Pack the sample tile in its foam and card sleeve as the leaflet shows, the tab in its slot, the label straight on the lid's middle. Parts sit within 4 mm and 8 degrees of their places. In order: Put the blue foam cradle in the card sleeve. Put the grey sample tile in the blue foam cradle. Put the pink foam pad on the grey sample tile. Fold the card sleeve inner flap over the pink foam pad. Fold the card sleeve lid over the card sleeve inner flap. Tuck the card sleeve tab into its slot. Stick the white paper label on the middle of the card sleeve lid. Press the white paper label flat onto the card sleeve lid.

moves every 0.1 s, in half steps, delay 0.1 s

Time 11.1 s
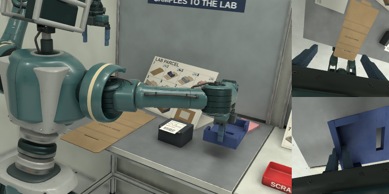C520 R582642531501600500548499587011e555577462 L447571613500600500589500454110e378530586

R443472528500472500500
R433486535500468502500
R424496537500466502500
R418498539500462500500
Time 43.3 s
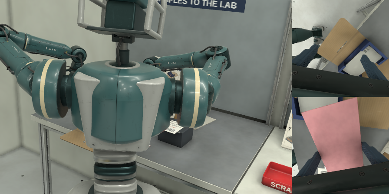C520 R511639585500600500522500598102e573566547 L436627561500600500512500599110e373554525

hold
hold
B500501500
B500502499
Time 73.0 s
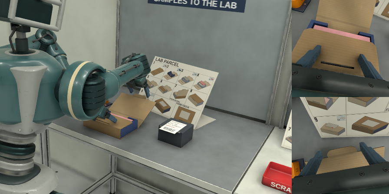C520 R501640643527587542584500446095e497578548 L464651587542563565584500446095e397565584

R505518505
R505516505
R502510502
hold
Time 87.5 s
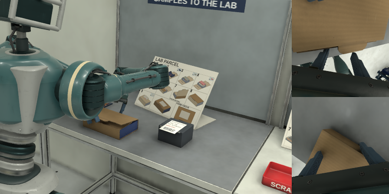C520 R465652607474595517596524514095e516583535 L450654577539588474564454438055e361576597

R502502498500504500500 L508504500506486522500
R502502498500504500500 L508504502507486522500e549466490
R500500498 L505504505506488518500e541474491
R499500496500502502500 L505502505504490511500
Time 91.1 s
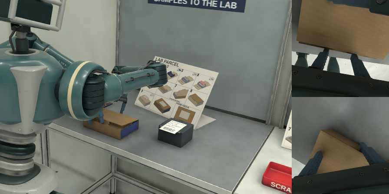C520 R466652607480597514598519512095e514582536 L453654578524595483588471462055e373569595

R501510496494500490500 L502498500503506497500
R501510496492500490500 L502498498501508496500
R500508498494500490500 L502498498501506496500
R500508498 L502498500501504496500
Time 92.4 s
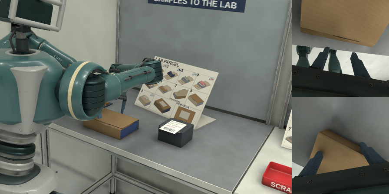C520 R467651608487599508599512511095e510581540 L451645573527595482584467456055e369564594

R521434490503494495500 L465436501500502500500e454462494
R537444469505488489500 L437456509502504502500e433472496
R556466449506480483500 L411476515503504505500
R565486434509476479500 L394490516505506505500
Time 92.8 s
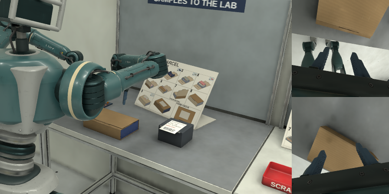C520 R472639604492599510598506517072e514573536 L441633574526595483583469454055e359556593

R576498423511472476500 L383498520505506505500
R583500418512468474500e562478415 L379500521505508505500e384500477
R584500414510468473500e557482408 L377500520505508505500e383506466
R584500414510470473500e552492401 L386500518505506505500e392512460
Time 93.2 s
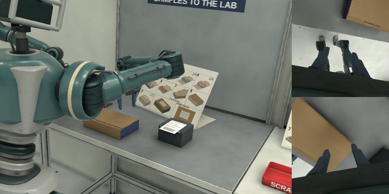C520 R489638587507598519591486538055e527568521 L416632578523596485582473449055e336556590

R584500416510470472500e548502392 L426502510503504505500
R586498416510468472500e542510382 L472500504
R588498415510468473500e535520368
R584498416510468473500
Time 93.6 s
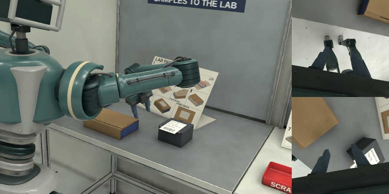C520 R504638571520594529578467553055e537568497 L404632579521597486581475447055e320558584

R577500421510470473500
R571502428509474475500
R565512434509476479500
R558520441508478481500
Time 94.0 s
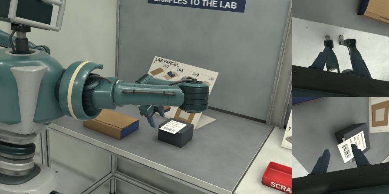C520 R522637553530585543555448566055e540577467 L404632580520597486581476447055e321557584

R535516463505488489500
R513506487501496494500
L500502502
hold
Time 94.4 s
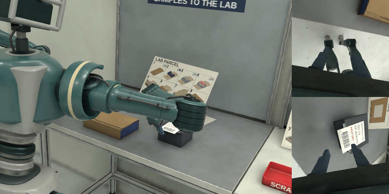C520 R529640547532582548545442568055e535585450 L404632580520597486581476447055e321557584

hold
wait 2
R500498500
hold
hold
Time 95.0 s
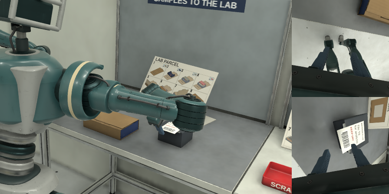C520 R529640547532582548545442568055e535584450 L404632580520597486581476447055e321557584

hold
R506508511
R512518521
R517524526
R517522526
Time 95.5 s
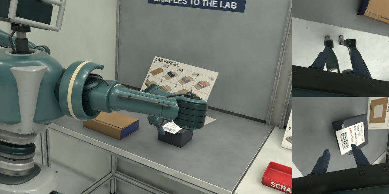C520 R529641548532582548545442568055e536583453 L404632580520597487581476447055e321557584

R515520526
R515520524
R515522526502500500500
R515518524
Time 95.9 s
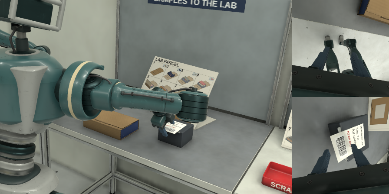C520 R533646554532582548545442568055e538582459 L404632580520597487581476447055e321557584

R511502517
R504484509
R503476505
R503476505
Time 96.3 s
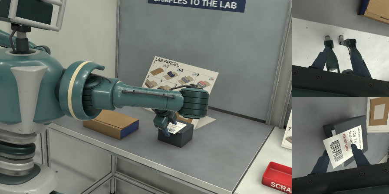C520 R536647558532581548545442568055e539581463 L404632580520597487581476447055e321557584

R505476507
R507478508500500500460
R503488503500500500460
R498500498500500500460
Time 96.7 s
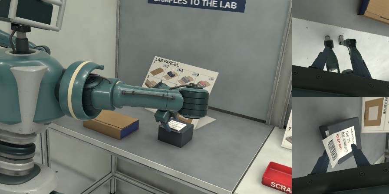C520 R536642560532581549545442568054e539580463 L404632580520597486581476447055e321557584

R495504495500500500460
R495506493500500500464
R496504491
R495504493
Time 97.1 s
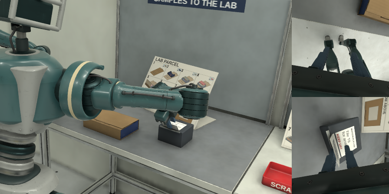C520 R536642559532581549545442568023e539580462 L404632580520597486581476447055e321557584

R495504493
R497504495
hold
hold
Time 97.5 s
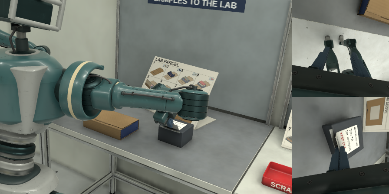C520 R535643557532581549545442568000e539581461 L404632580520597486581476447055e321557584

hold
hold
hold
hold
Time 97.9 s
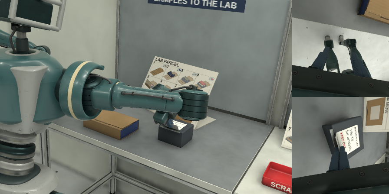C520 R535643557532581549545442567000e539581461 L404632580520597486581476447055e321557584

R498490500
R500480502
R501474504
R503472507
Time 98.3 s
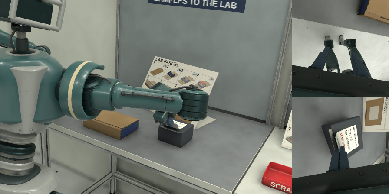C520 R535641557532581548545442568000e539581460 L404632580520597486581476447055e321557584

R505464507
R505456507
R503446505
R502440502
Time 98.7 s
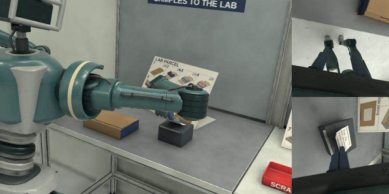C520 R536634558532581549545442568000e539580460 L404632580520597486581476447055e321557584

R495442503500498500500
R488448508498492500500
R472458516496482499500
R456468525494472499500
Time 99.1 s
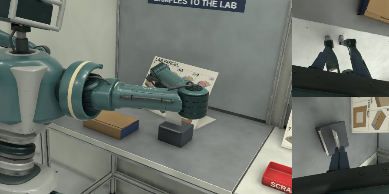C520 R535622559531582549544442569000e539579460 L404632580520597487581476447055e321557584

R435486537492460498500
R420498546492452498500
R414504549490446500500
R412504546490444500500
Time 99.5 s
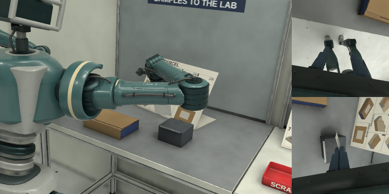C520 R522618566518584551522446581000e540575469 L404632580520597487581476447055e321557584

R410506546490444498500
R410508546490446498500
R410506546490446498500e488474581
R411506544490444500500e482474584
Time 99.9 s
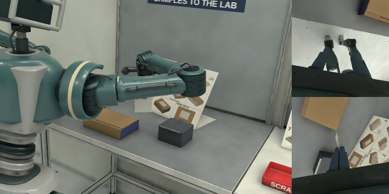C520 R503619576499588548486453587000e539570484 L404632580520597487581476447055e321557584

R413504544492444500500
R413506542492446500500
R413506542490444498500
R413506542490444498500
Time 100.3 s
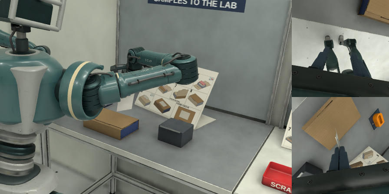C520 R484620586482591537452459578000e535566503 L404632580520597487581476447055e321558584

R413506540490446498500
R418504537492448498500e446500587
R448502523496466499500
R482502508
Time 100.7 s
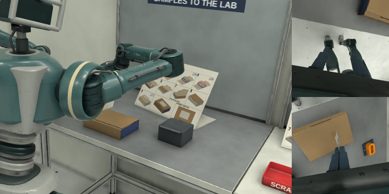C520 R466621594472594521424465555000e525566522 L404632580520597487581476447055e321557584

hold
hold
R502512500
R502524500
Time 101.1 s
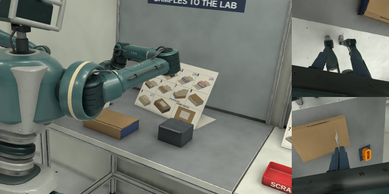C520 R464622595471594519421466551000e523566524 L404632580520597487581476447055e321557584

R502530498
R502530498
R505528495
R510524492500502498500
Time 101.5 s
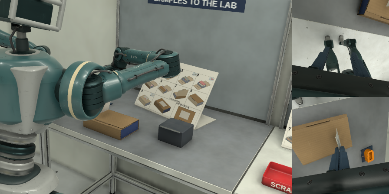C520 R464627595471594519421466551000e524569525 L404632580520597486581476447055e321557584

R517522489
R521522486
R523522487
R521522486
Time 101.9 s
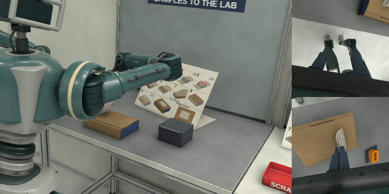C520 R467632593472594520422466552000e526571522 L404632580520597486581476447055e321557584

R519522486
R519522488
R512514492
hold
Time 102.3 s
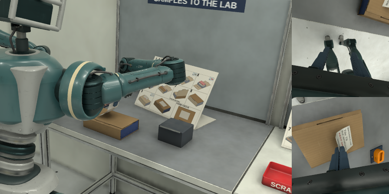C520 R472637590472594520422466552000e529574519 L404632580520597486581476447055e321557584

R500500500
hold
R500502500
R500508498
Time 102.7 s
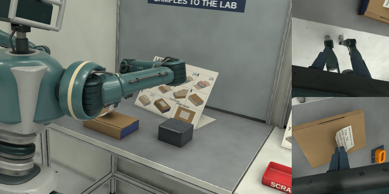C520 R472638590472594520422466552000e529574518 L404632580520597486581476447055e321557584

R503516497
R505520497
R505520495
R505518495
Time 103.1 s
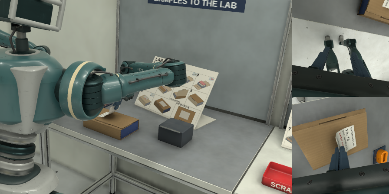C520 R473640590472594520422466552000e529575518 L404632580520597486581476447055e321557584

R505516497
R507516497e500502500
R505514497e500502500
R502512498e500500500
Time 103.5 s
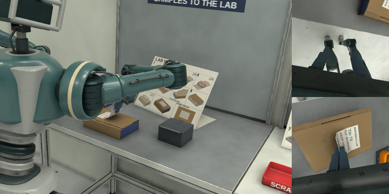C520 R474644589472594519422466552000e530576517 L404632580520597487581476447055e321557584

R502512498
R502512500
R502512500
R500508500
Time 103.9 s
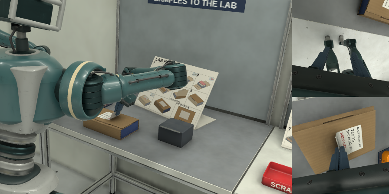C520 R474647588472594519422466552000e530577517 L404632580520597487581476447055e321557584

hold
hold
hold
R500504498492500490540
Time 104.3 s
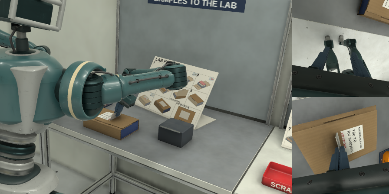C520 R475648588472594519422466552000e530577517 L404632580520597486581476447055e321557584

R502510498484500478540
R505514497481500473540
R505516497481500473533
R504514499480500471500
